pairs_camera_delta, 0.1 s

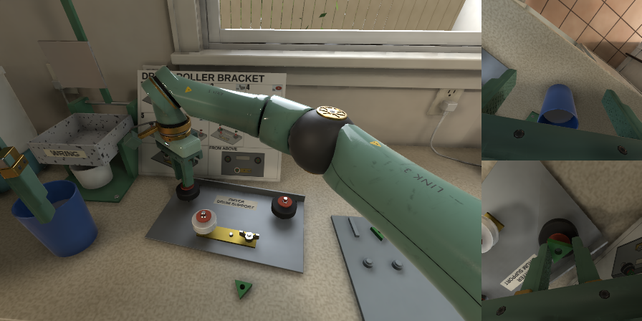R -137 41 539, 0 81 59, -73 -40 55, 27. L -293 71 251, 0 81 59, -95 18 -25, 110. Base. Head -18 36. Camera 1330, 0 -81 -59

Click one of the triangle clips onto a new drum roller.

R: position x=+1 y=+1 z=+2 rotation rx=+0.0 ry=-0.1 rz=+0.0 grip=-27 | L: position x=+0 y=+0 z=+0 | base forward=+0 left=+0 turn_left=+0.0
